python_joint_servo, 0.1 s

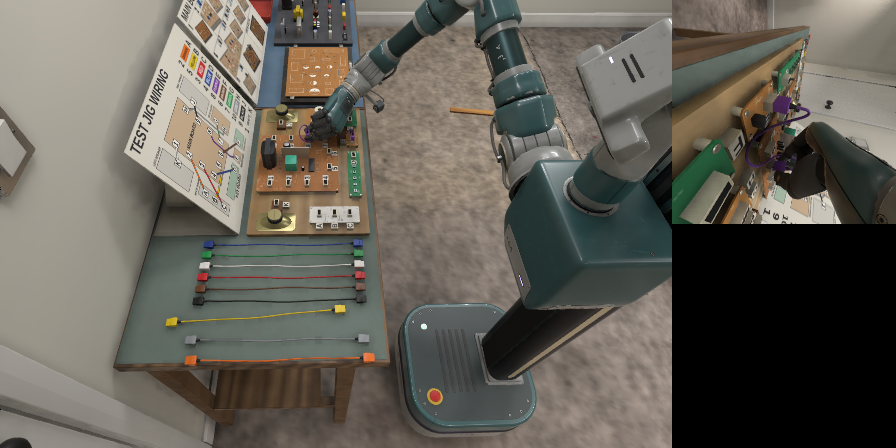R joints -19 125 -34 99 -130 -53 155, 493 -423 825, 85 2 -53, 0 100 2, 2, tips 13 35 124, 16 59 126, 7 45 63, -10 43 56, -22 42 51. Torso joints 510. Base. Camera 455 369 1550, -3 -57 -82, -100 3 1
arm.servo_j([-0.340, 2.188, -0.586, 1.724, -2.265, -0.919, 2.703])
arm.gripper.move(0.002)
arm.move_thumb(0.013, 0.035, 0.124)
arm.move_index(0.016, 0.059, 0.126)
arm.move_middle(0.007, 0.045, 0.063)
arm.move_ring(-0.010, 0.043, 0.056)
arm.move_little(-0.022, 0.042, 0.051)
torso.move(0.510)
base.move(0.000, 0.000, 0.000)

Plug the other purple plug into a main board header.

arm.servo_j([-0.336, 2.193, -0.587, 1.726, -2.263, -0.919, 2.705])
arm.gripper.move(0.000)
arm.move_thumb(0.018, 0.062, 0.113)
arm.move_index(0.022, 0.031, 0.112)
arm.move_ring(-0.011, 0.043, 0.056)
